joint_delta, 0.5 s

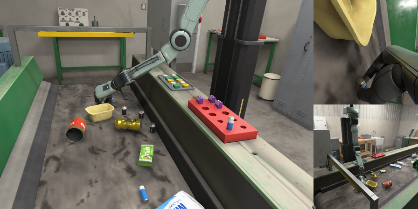R joints 17 13 45 -67 -20 26, 582 -251 18, 0 -64 -77, 100 0 0, 7, tips 19 39 149, 21 76 151, 8 52 90, -14 48 79. Torso joints 791. Base. Camera 681 1051 590, -30 -86 -41, -95 30 5

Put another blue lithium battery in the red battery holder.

R500501496492502509493t501515495i503482495m500500497r500500497 B500500500
